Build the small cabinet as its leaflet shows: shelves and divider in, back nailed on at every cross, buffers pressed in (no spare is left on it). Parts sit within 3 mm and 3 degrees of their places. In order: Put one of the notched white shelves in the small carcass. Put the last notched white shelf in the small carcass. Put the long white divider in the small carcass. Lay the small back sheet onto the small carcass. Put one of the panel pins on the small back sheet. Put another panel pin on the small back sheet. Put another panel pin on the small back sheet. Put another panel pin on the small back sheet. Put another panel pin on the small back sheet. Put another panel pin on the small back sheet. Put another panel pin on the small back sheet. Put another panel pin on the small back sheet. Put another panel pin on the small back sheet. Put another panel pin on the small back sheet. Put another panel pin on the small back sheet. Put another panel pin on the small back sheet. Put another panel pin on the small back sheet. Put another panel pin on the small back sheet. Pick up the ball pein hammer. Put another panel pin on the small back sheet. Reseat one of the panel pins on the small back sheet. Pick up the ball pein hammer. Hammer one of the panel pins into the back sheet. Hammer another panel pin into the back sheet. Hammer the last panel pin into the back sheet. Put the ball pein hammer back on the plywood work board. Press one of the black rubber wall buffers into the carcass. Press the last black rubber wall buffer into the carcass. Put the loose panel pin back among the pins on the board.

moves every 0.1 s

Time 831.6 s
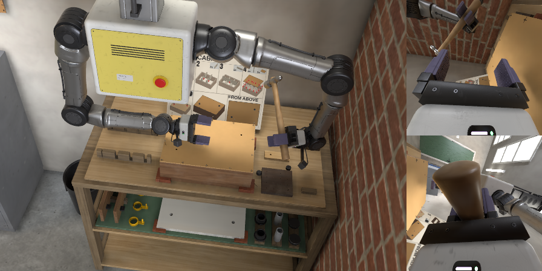C547 R574785516407481469533420450030e615710523 L521798535599500483499600499094e394793554

R496485503
hold
hold
R504547498488496486500
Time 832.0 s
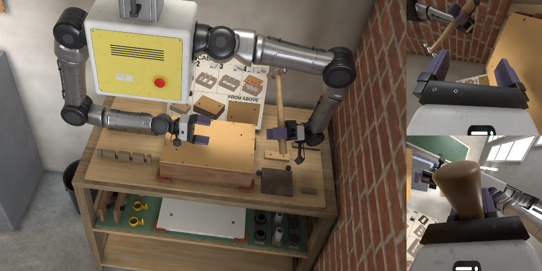C547 R573778518408475470538426444030e616708525 L520798535599501483499600499094e394793554

R506594494473493471500
R503619489464496464500
R502615490467499464500
R506554492488500482500
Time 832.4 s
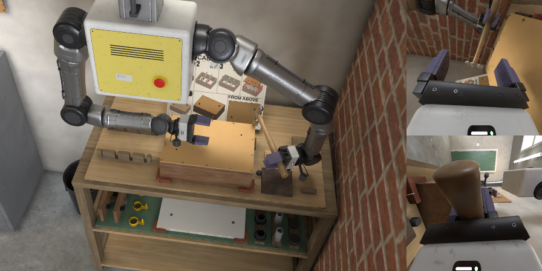C547 R574814515405497469508402484030e604740512 L520798535599501483499600499094e394793554

R510460491515500510500
R507394499532501529500
R495375517538504537500
R486402525532506531500
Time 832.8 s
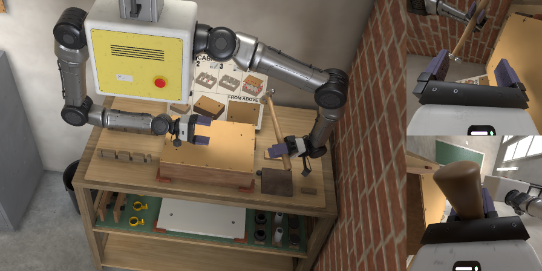C547 R576797513406489469523410462030e613717518 L521798535599501483499600499094e394793554

R489450517517504517500
R496485504
hold
hold
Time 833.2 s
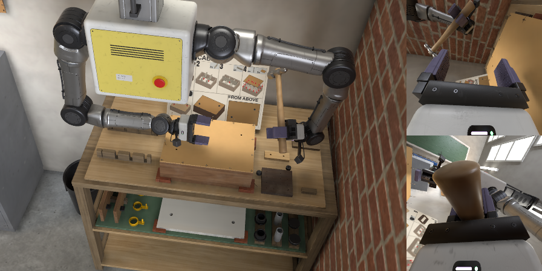C547 R573778519408475470538426444030e616708525 L520798535599501483499600499094e394793554

R503547496488496485500
R505595490472493471500
R502620486463496464500e466592462
R501617489467499464500
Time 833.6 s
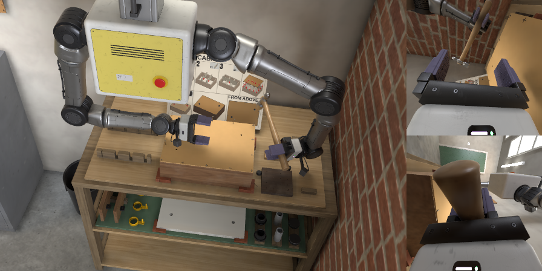C547 R574808515405493469514403479030e607732512 L520798535599501483499600499094e394792554

R506554493489499482500
R510462491515500510500
R507394498532501529500
R495376517538504537500
